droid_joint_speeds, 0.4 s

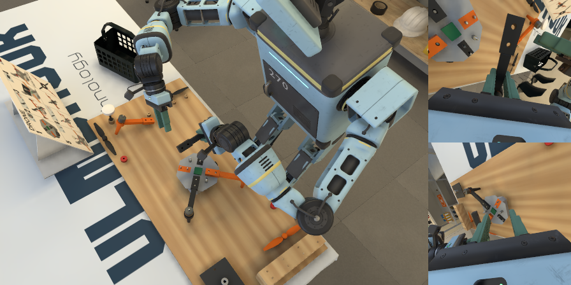R joints 81 55 -62 111 91 -68 52, 478 -173 961, 11 55 -83, -1 -83 -55, 42. L joints 79 22 -71 114 -112 65 87, 389 -82 950, 2 -67 -75, 5 -74 67, 17. Torso joints 454. Base. Camera 815 453 1946, -37 -41 -83, -81 59 7

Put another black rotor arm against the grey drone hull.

[-0.13, 0.35, -0.21, 0.22, -1.04, -0.09, 0.32, 0.62, 0.11, -0.46, -0.26, -0.18, -0.38, 0.72, 1.16, 1.00, 0.000, 0.000, 0.000, 0.000]
